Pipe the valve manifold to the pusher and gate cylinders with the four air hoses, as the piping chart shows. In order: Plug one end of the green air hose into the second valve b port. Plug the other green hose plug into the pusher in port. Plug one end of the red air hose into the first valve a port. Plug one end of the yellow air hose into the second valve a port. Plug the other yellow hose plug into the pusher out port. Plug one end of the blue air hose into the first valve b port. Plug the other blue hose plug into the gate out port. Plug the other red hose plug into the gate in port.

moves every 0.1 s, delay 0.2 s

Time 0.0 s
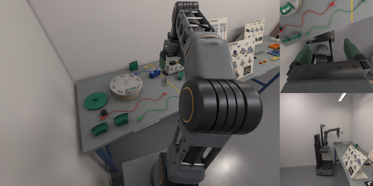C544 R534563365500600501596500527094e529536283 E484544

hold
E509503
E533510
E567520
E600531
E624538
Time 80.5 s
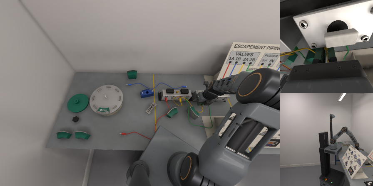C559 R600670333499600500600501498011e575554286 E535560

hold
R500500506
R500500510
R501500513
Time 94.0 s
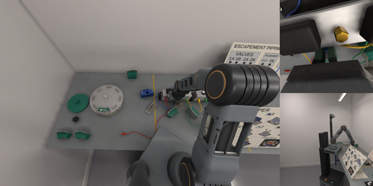C559 R554670334500600499600500498012e551549288 E535560

hold
R500500507
R500500510
R501500513
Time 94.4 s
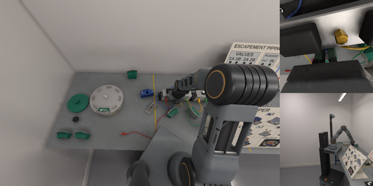C559 R554670334500600499600500498012e551550288 E535560

R501500514
R501500511
hold
R500500506
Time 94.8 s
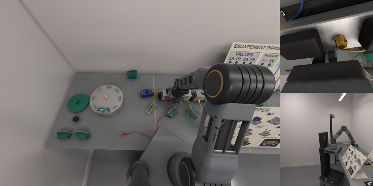C559 R554670336500600498600500498012e551550290 E535560

R500500502
R500500500
R500500499
hold
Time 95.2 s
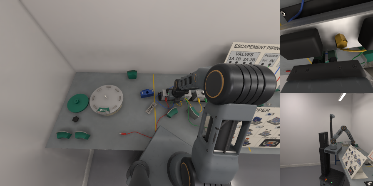C559 R554670336500600500600500498012e551550289 E535560

hold
R500499500
R500499502500500500513
hold
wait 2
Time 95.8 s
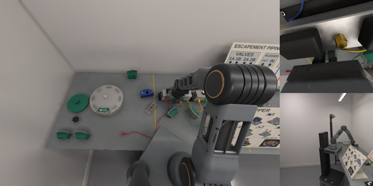C559 R554670336500600500600500498012e551550288 E535560

hold
hold
R501499500501500500513
R500493499
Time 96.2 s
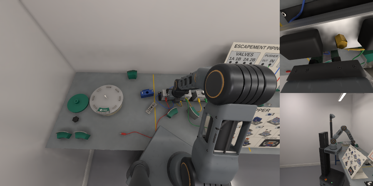C559 R554670336500600500600500498024e551550288 E535560

R500485497500500500507
R500477497
R500473497
R500476498
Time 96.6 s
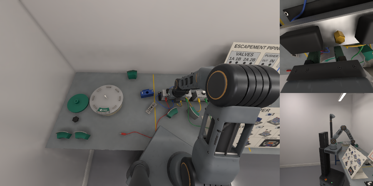C559 R554667335500600501600500498040e551548286 E535560

R500483499
R500491500
hold
hold
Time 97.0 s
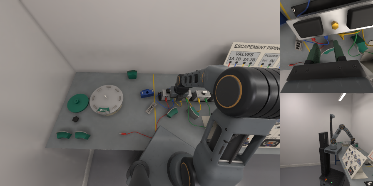C559 R554657335500600501600500498040e550543279 E535560

hold
R504493505
R508486511500502501500
R512479516500508501500
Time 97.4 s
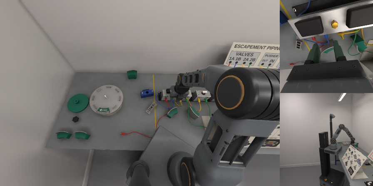C559 R554656335500600500600500498040e550543278 E535560

R515475520500516500500
R518473525500524499500
R521475529499531500500
R521482530499535500500
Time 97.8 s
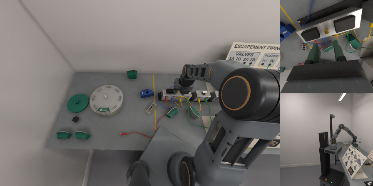C559 R559646342500600501598500481040e552542277 E535560

R521491529500536500500
R520502528500535500500
R520512527500535500500
R519525526500536499500
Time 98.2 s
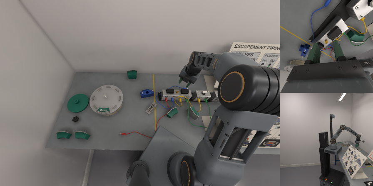C559 R568640355500600500576500435040e556546282 E535560

R518535524500536499500
R515542521501534500500
R513544518501531500500
R511540515501526500500
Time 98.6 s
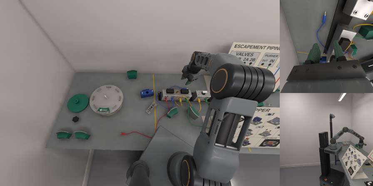C559 R576651366500600499533499406040e560556294 E535560

R508534512500519499500
R506525509500510499500
R504517506
R502509503501500500500
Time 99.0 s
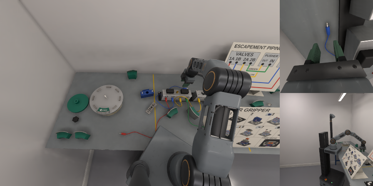C559 R580667372500600499499499400040e564569303 E535560

R501505501
hold
hold
R500500500
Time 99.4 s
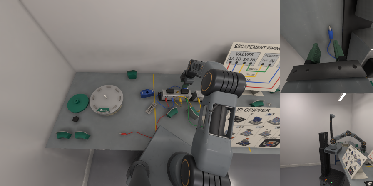C559 R581671373500600500498500400040e565574305 E535560

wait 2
R502501494500500500496
R504504489500500500491
R505510490
R504515493500500500488
R501516496
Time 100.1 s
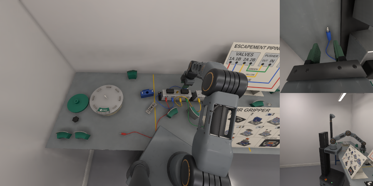C559 R582672371500600500498500400040e565573304 E535560

R500513498
R500510500
R500507500
R500504500
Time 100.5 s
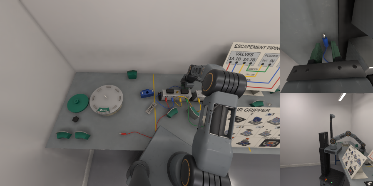C559 R583678369500600500498500400028e566575305 E535560

R500504500
R500504500
R500504500
hold
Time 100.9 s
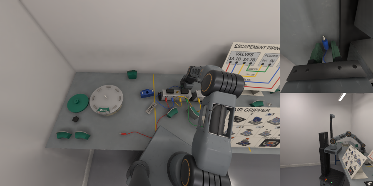C559 R583680369500600500498500400028e566576306 E535560

hold
R499501500500500500494
R498499500500500500472
hold
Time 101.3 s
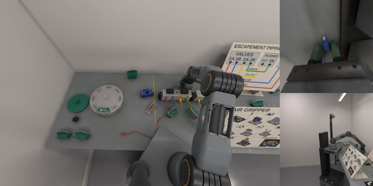C559 R583681369500600500498500400028e566577306 E535560

hold
hold
hold
hold
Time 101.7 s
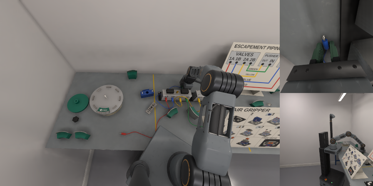C559 R582681369500600500498500400017e566576306 E535560

hold
hold
R499490499
R498478498
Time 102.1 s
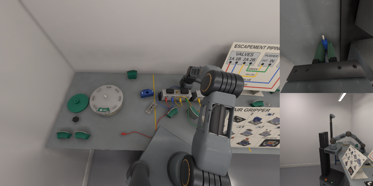C559 R582681369500600500498500400011e566576306 E535560

R496463497500498500500
R493453495500495500500
R489444494501491500500
R486440493501487501500
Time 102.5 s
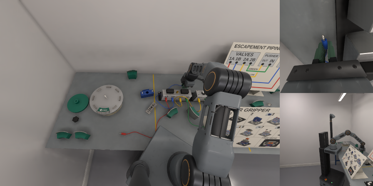C559 R581669368500600501500501400011e565570303 E535560

R484438493501485501500
R483439492501485501500
R482439488501485501500
R481440485502484501500
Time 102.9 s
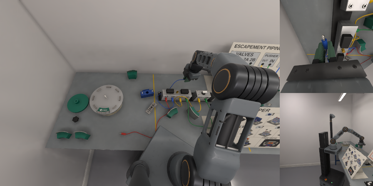C559 R575644365499600503519503402011e560555292 E535560

R480443478502482501500
R480447471502480501500
R480454462502479501500
R480461454502479502500
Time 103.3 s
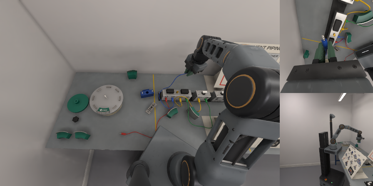C559 R567619357497600506543507410011e555543278 E535560

R483470446501479502500
R490479444501477503500
R510492456501472503500
R532504473502469504500
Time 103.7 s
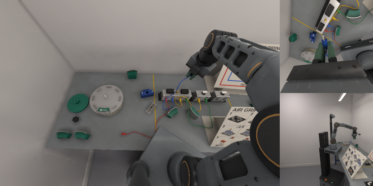C559 R560604337493599508568511428011e551533255 E535560

R547515497501473504500
R553522514501478503500
R555526522501481502500
R555527522501482501500
